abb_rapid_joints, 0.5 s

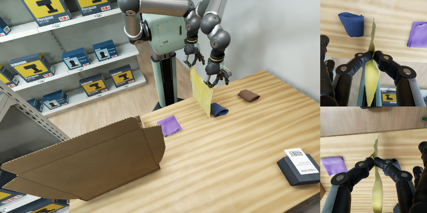R joints 133 11 -104 117 -65 35 108, 384 13 284, 0 0 -100, 0 100 0, 0, tips 0 -7 145, 23 78 145, 0 6 148, -23 78 145. L joints 130 -4 -133 71 -59 51 -106, 609 13 286, 0 0 -100, 0 -100 0, 0, tips 0 8 146, 23 -77 145, 0 -5 148, -23 -77 145. Torso joints 735. Base. Camera 1082 -391 805, -65 15 -74, 35 93 -12
T_ROB_R: MoveAbsJ [133.0,10.8,-103.8,116.8,-65.3,35.1,108.5], vmax, fine, tool0;
T_ROB_R: g_MoveTo 0.0;
T_ROB_R: Set_thumb [0.0,-6.7,145.4];
T_ROB_R: Set_index [23.0,77.9,144.8];
T_ROB_R: Set_middle [0.0,5.8,147.6];
T_ROB_R: Set_ring [-23.0,77.7,145.2];
T_ROB_L: MoveAbsJ [129.8,-3.9,-133.2,70.9,-59.0,51.4,-106.2], vmax, fine, tool0;
T_ROB_L: g_MoveTo 0.0;
T_ROB_L: Set_thumb [0.0,7.7,146.2];
T_ROB_L: Set_index [23.0,-77.3,145.4];
T_ROB_L: Set_middle [0.0,-5.2,148.1];
T_ROB_L: Set_ring [-23.0,-77.3,145.4];
Set_torso [734.9];
Set_base [0.0,0.0,0.0];

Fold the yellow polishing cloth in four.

T_ROB_R: MoveAbsJ [129.9,15.2,-106.5,122.4,-64.4,29.4,108.1], vmax, fine, tool0;
T_ROB_R: Set_thumb [0.0,5.9,140.1];
T_ROB_R: Set_index [23.0,77.8,144.5];
T_ROB_R: Set_middle [0.0,-13.2,138.0];
T_ROB_R: Set_ring [-23.0,78.3,144.8];
T_ROB_L: MoveAbsJ [125.5,-7.7,-132.3,68.1,-57.8,49.1,-103.2], vmax, fine, tool0;
T_ROB_L: g_MoveTo 0.6;
T_ROB_L: Set_thumb [0.0,-6.0,139.8];
T_ROB_L: Set_index [23.0,-77.3,145.5];
T_ROB_L: Set_middle [0.0,15.0,137.7];
T_ROB_L: Set_ring [-23.0,-77.3,145.5];
